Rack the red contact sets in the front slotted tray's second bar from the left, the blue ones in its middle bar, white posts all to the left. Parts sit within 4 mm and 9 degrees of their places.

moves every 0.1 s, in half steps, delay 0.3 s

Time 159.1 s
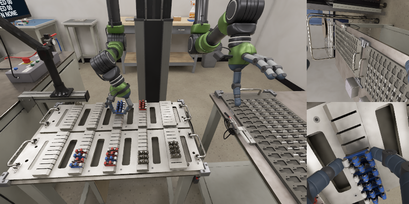C537 R460613385487599499403487519059t500473646i512524650m488574647e446559475 L566550335506547412497588547126t500575645i512426647m488426647e559553450

R498508501500500490500
R498506501
hold
R500502502
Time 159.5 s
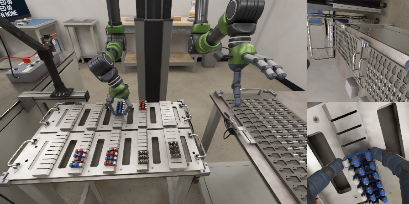C537 R460615385493600500402493519059t500473646i512524650m488574647e446559475 L566550335506547412497588547126t500575645i512426647m488426647e559553450

hold
hold
hold
Rt500493500i500506500
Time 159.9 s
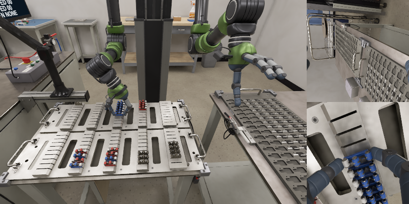C537 R459616385494600500402494519058t500473646i512524650m488574647e446559475 L566550335506547412497588547126t500575645i512426647m488426647e559553450

hold
Rt500493500
Rt500495500i500503499
Rt500498500i500503499
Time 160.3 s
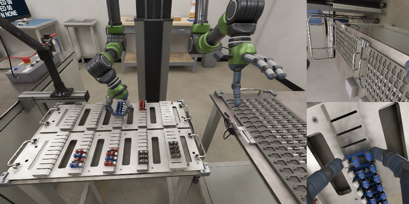C537 R459616385494600500402494519065t500469646i512527650m488574647e446559475 L566550335506547412497588547126t500575645i512426647m488426647e559553450

Ri500503499
Rt500501500i500503499
Ri500503499
Ri500501499
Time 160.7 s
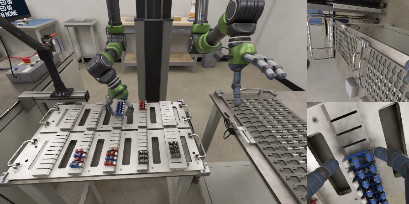C537 R459616385494600500402494519071t500465646i512531649m488574647e446559475 L566550335506547412497588547126t500575645i512426647m488426647e559553450

Ri500500499
Ri500499499
Ri500499499
Ri500499499
R500498502
R500492502
R500484502
R500470502
R500458500
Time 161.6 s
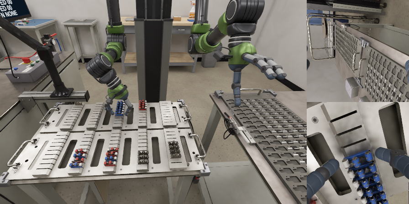C537 R459616385494600500402494519070t500466646i512531647m488574647e446559475 L566550335506547412497588547126t500575645i512426647m488426647e559553450

R496454491
R489458477500500502500
R477472451501500502500
R464484426501498504500
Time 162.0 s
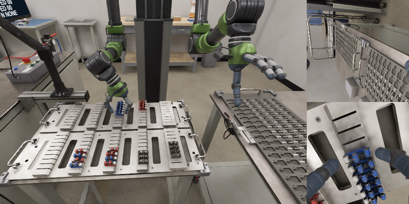C537 R459610385494600499402494519070t500466646i512531647m488574647e446559475 L566550335506547412497588547126t500575645i512426647m488426647e559553450

R452492400501498504500
R443496384501498506500
R439496375499498506500
R439498375499498506500
